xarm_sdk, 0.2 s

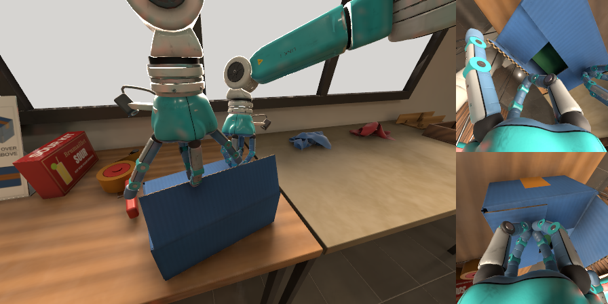R 471 -137 120, -31 14 -94, -78 53 33, 7, tips 0 -10 123, 10 0 123, 0 10 123, -10 0 123. L 363 -23 191, 0 0 -100, 97 23 0, 0, tips 0 0 121, 86 0 117, 0 -8 125, -86 0 117. Base. Head -16 30. Camera 162 -25 346, 83 -24 -50, -27 -96 0
right.set_servo_cartesian([471.0, -137.1, 119.9, 160.7, -3.2, -123.0])
right.set_gripper_position(47)
right.move_thumb(0.0, -10.2, 122.8)
right.move_index(9.7, 0.0, 122.8)
right.move_middle(0.0, 10.2, 123.3)
right.move_ring(-10.1, 0.0, 123.0)
left.set_servo_cartesian([363.1, -22.6, 191.3, 180.0, 0.1, 103.3])
left.set_gripper_position(0)
left.move_thumb(0.0, 0.2, 120.7)
left.move_index(86.0, 0.0, 116.6)
left.move_middle(0.0, -7.6, 124.6)
left.move_ring(-85.8, 0.0, 116.6)
base.move(0.0, 0.0, 0.0)
head.move(-15.9, 30.0)

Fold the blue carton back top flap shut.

right.set_servo_cartesian([471.6, -137.3, 117.4, 160.6, -3.3, -122.9])
right.set_gripper_position(91)
right.move_thumb(0.0, -16.7, 126.1)
right.move_index(10.0, 0.0, 123.0)
right.move_middle(0.0, 10.3, 123.4)
right.move_ring(-10.5, 0.0, 122.7)
left.set_servo_cartesian([375.3, -18.7, 179.0, 180.0, -0.1, 103.3])
left.move_thumb(0.0, -1.9, 119.9)
left.move_index(89.5, 0.0, 114.0)
left.move_middle(0.0, 4.8, 118.0)
left.move_ring(-89.2, 0.0, 114.1)
base.move(0.1, 0.0, 0.0)
